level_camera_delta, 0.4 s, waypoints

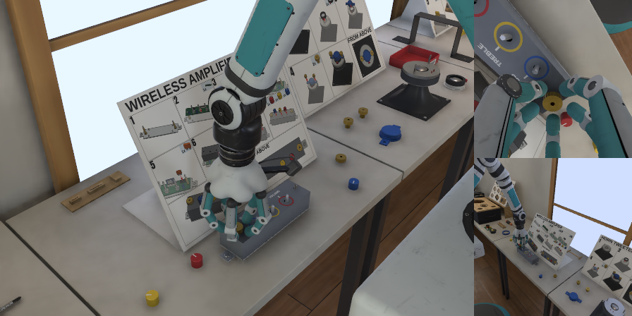R 0 638 687, 0 100 0, -72 0 -69, 35, tips 0 -25 147, 24 -8 146, 15 21 146, -15 20 147, -25 -8 146. Base. Camera 1505, 0 58 81, 100 0 0

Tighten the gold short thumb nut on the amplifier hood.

R500500500500404499500i500500501m500500500r500500500l500500500 B500500500
